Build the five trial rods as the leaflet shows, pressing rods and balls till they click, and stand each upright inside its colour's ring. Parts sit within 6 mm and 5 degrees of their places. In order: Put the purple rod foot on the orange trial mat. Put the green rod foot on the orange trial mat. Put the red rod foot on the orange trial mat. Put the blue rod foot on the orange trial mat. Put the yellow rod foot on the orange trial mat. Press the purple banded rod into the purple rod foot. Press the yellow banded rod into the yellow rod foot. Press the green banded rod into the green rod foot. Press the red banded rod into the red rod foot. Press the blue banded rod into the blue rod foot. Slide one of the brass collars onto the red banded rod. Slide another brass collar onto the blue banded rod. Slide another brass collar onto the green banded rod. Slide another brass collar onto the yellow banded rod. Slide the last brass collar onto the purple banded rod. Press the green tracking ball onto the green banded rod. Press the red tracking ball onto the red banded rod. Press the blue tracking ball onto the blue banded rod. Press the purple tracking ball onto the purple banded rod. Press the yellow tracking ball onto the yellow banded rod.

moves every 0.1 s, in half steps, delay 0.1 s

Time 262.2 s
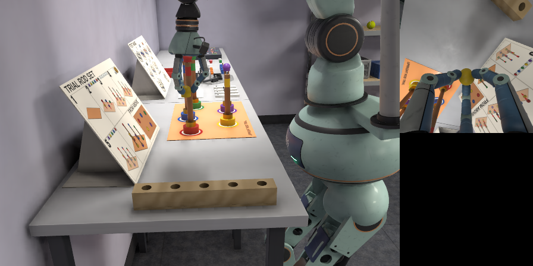C520 R485553485493600497400493500023t500481645i517510646m483510645e556434487

R540482600
R541482603
R541484601
R541484601
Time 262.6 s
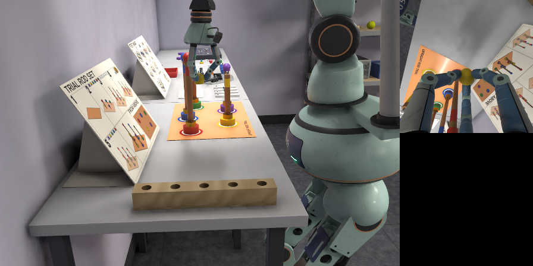C520 R496549509493600497400493500023t500481645i517510646m483510645e564432489

R540486600
R541486601
R543484601
R543484601
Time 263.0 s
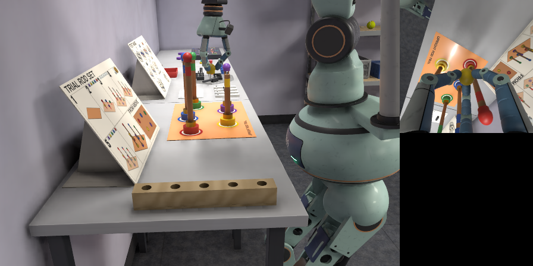C520 R506546530493600497400493500023t500481645i517510646m483510645e566432491

R545484602
R546486600
R541490586
R533494568t500522488i469482476m530484478
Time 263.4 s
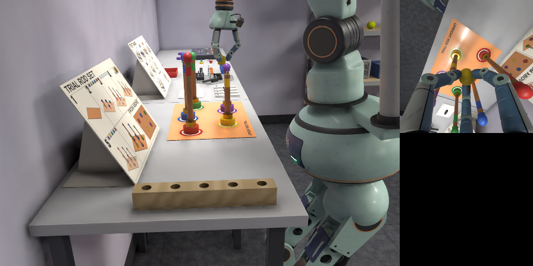C520 R515543548493600497400493500023t500481645i517510646m483510645e565432495

R520508539
R508518518
R500516504
hold
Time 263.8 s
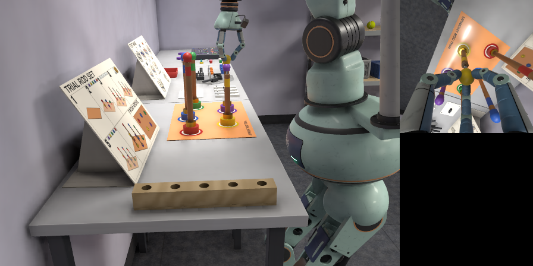C520 R519545558494600497400494500023t500481645i517510646m483510645e563433499

R500500500
hold
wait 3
R501514498
R503526497
